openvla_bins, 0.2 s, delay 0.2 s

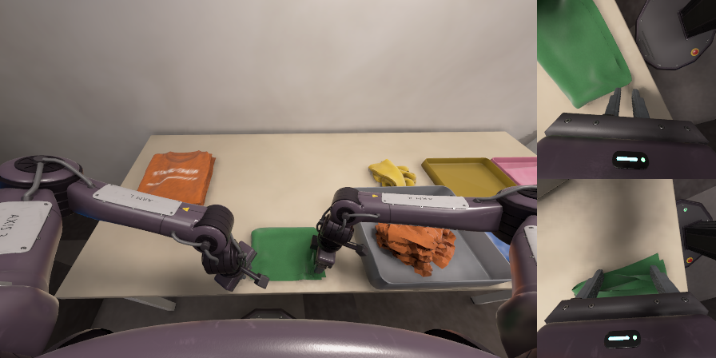R 173 263 651, -1 65 76, -28 73 -62, 84. L -70 277 579, 13 55 83, -55 73 -39, 20. Base. Head 0 50. Camera 683, 0 -64 -77

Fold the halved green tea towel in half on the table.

128 130 127 128 126 124 206 128 128 128 128 128 128 45 128 128 128 128 128
